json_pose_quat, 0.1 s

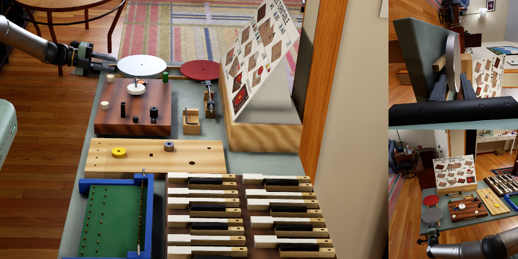R 362 638 790, 99 -1 -16, 16 0 99, 28. Base. Camera 542 -1275 1673, 5 86 -51, 100 -4 5
{"arm": {"position": [0.362, 0.638, 0.790], "rotation": [0.464, 0.540, 0.536, 0.454], "gripper": 0.028}, "base": [0.000, 0.000, 0.000]}

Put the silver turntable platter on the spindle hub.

{"arm": {"position": [0.363, 0.639, 0.786], "rotation": [0.464, 0.540, 0.537, 0.453]}}
